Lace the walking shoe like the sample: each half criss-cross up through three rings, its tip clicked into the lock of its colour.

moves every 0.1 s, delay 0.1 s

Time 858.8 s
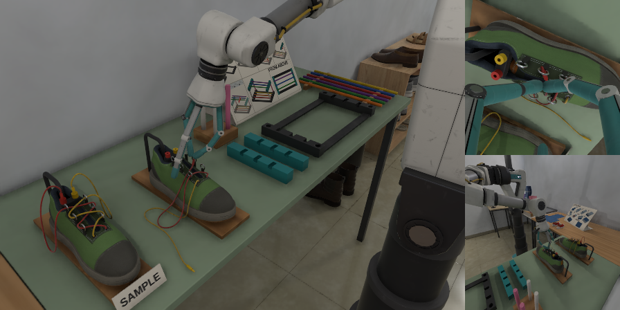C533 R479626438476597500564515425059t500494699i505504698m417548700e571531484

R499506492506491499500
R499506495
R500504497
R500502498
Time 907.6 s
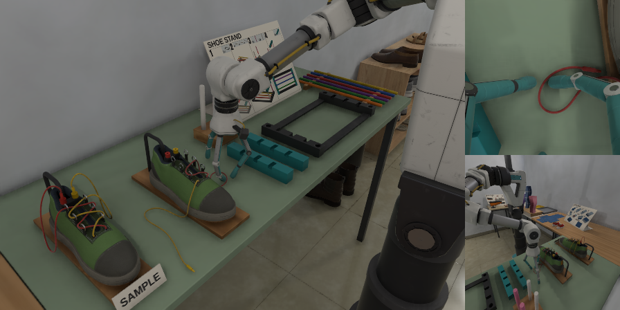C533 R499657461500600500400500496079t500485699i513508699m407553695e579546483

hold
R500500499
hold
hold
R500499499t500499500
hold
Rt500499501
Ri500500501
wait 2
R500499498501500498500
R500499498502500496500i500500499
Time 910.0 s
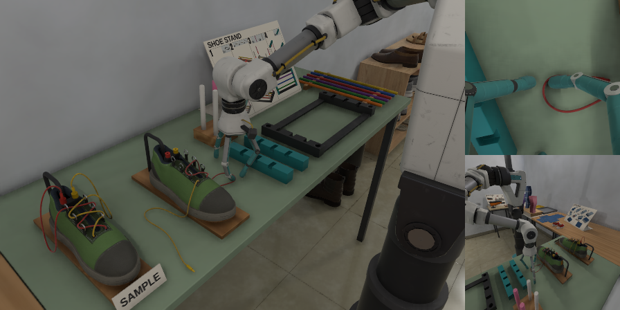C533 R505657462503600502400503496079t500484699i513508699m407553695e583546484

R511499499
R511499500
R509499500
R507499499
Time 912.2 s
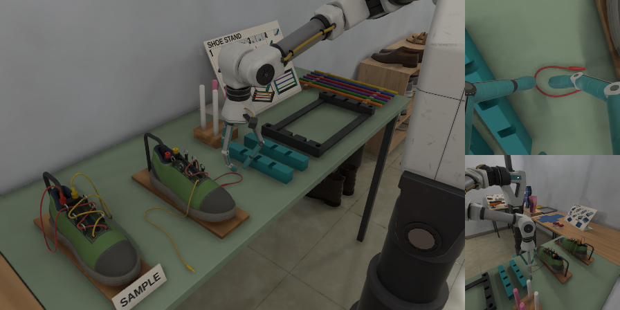C533 R507649460501600501401501511079t500484699i513508699m407553695e587542485

R497496494500523500500
R497497495500523500500
R497498496500523500500
R497498495500524500500
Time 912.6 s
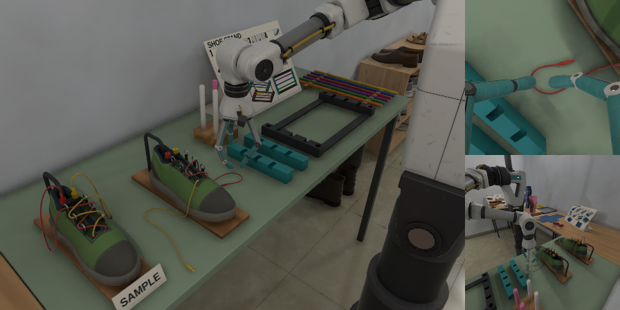C533 R505646459500600501407500537079t500484699i513508699m407553695e587543485

R498499495500524500500e499503499
R497498495500523500500
R497498495500523500500
R497498494500523500500
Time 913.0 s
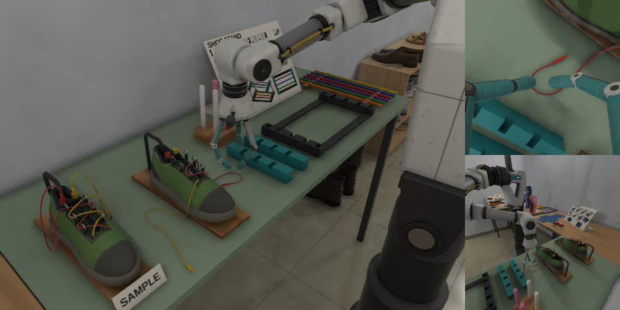C533 R504646458501600500421500561079t500484699i513508699m407553695e586544485

R497499495501524500500
R497499495501523500500
R497498495501523501500
R497498495500523501500
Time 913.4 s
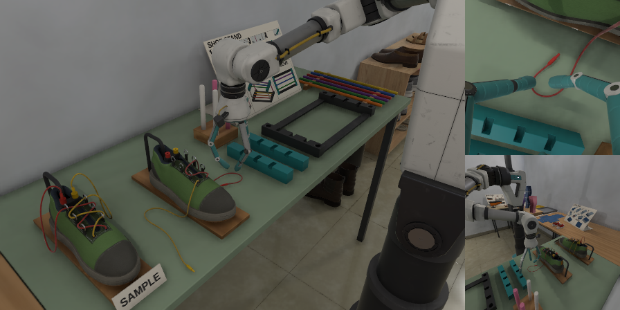C533 R503645456501600501440500580079t500484699i513508699m407553695e585546484

R498498495500524500500e500502499
R498498495500524500500
R498498496500523500500
R497499496500523500500
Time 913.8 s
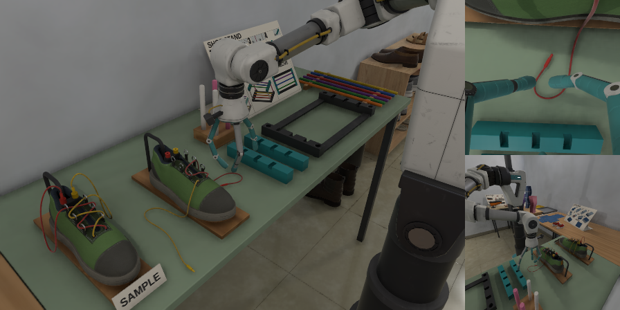C533 R502645455501600501464500593079t500484699i513508699m407553695e585548483

R497501496500523500500
R497503496500523500500
R497505495501523500500
R498507496501523500500
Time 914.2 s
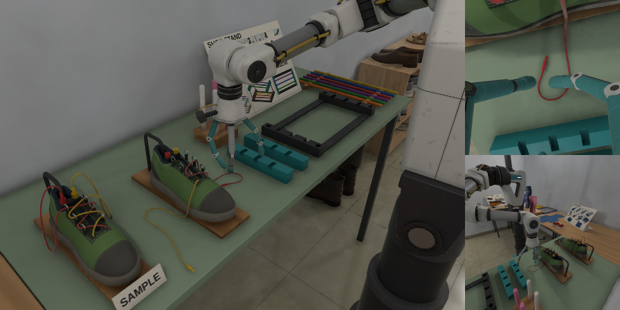C533 R500645454501600500495500600079t500484699i513508699m407553695e584550482

R498512497501518500500e499508497
R499518498500513500500
R499519498
R499517498500503501500
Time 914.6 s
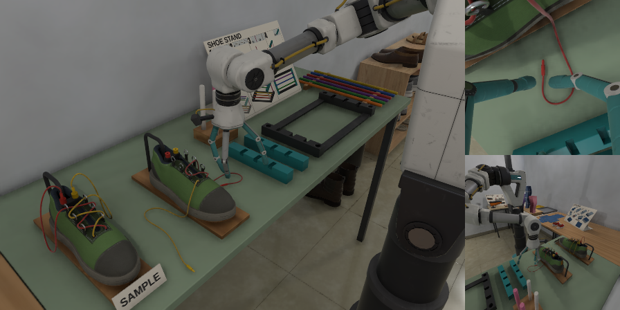C533 R500650454501600500517499599079t500484699i513508699m407553695e583553481

hold
R501505498
hold
hold
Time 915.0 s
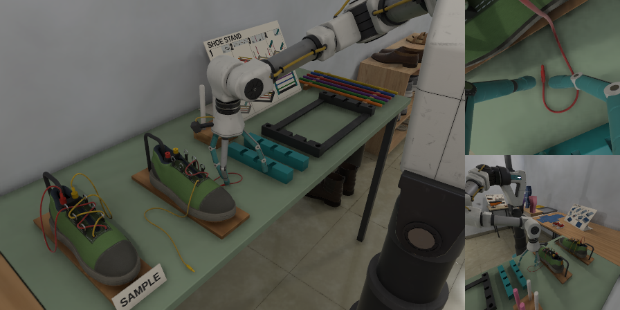C533 R499654453501600500520500598079t500484699i513508699m407553695e583555480

hold
R500499499
R500501500500499500500
R500502500500497500500
R500504500500495500500
R501504500500495500500
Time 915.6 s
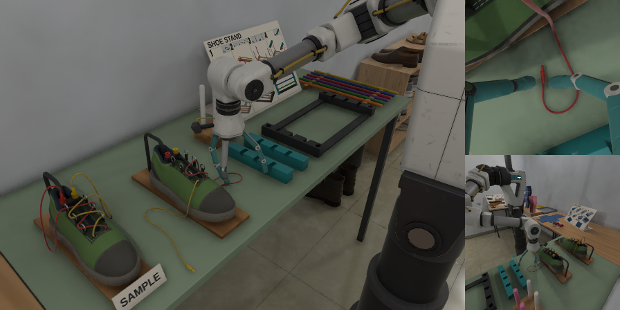C533 R499655454500600500518500598079t500484699i513508699m407553695e583556480

R501504500
R501503500500498500500
hold
R500501499
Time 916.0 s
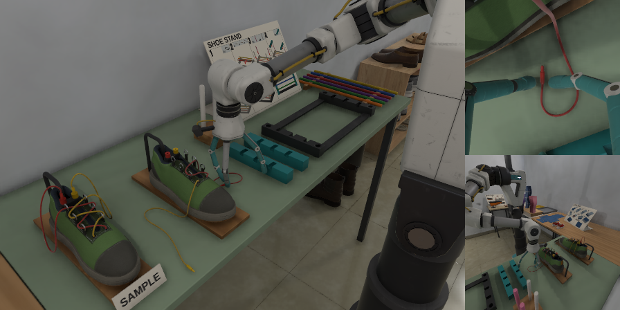C533 R500656454500600500514500599079t500484699i513508699m407553695e583556480

R500501498
R500501498
hold
hold
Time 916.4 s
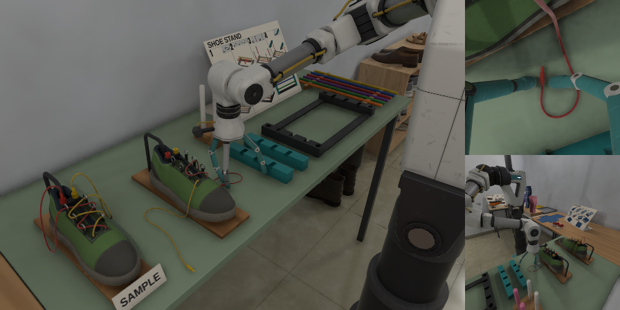C533 R500657454500600500513500599079t500484699i513508699m407553695e583556480

R501500499
hold
R501500499i500500501
R500499499t500501501
hold
Rt500501501i500501501
hold
Ri501500501
Rt500500499
Ri501500500
R501499499i502500499
R501499499
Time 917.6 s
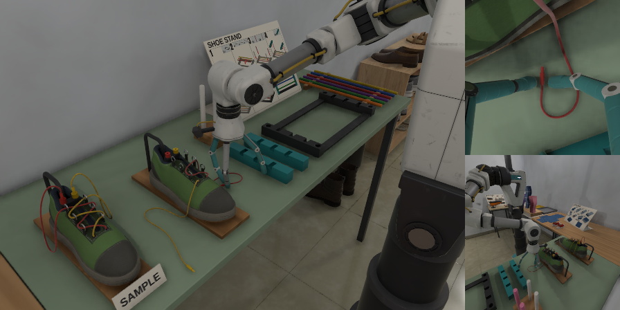C533 R500657454500600500513500599078t500485700i513507700m407553695e583556480

R500499499i503501499
Ri500501500
hold
Ri498500500
Ri499499500
Rt500504501i496498501
Rt500505500i495497500
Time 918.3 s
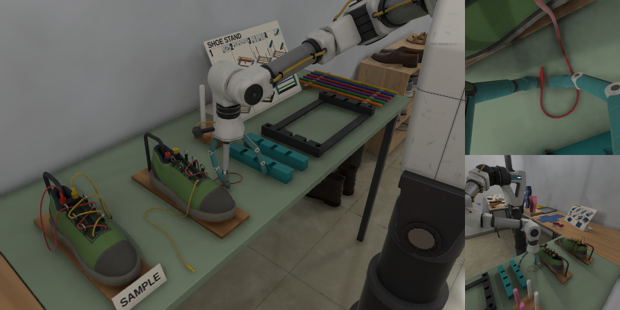C533 R500657454500600500514500599079t500485699i514508699m407553695e583557480

Rt500506500i494497499
Rt500507499i493496498
Rt500507499i493496499
hold
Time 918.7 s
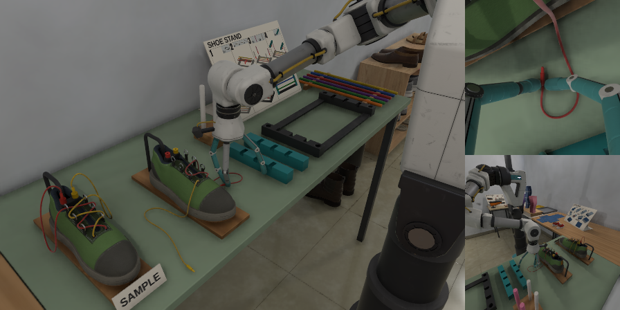C533 R500657454500600500514500599071t500491699i508505699m407553695e583557480

Rt500505499i494496499
Rt500506498i493494497
Rt500506498i493492497
Ri493491496
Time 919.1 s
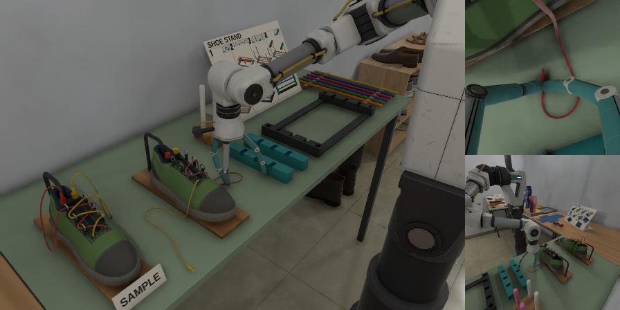C533 R499657454500600500513500599065t500496699i504504699m407553695e583556480

Rt500506498i493490496
Rt500505498i494490496
hold
hold
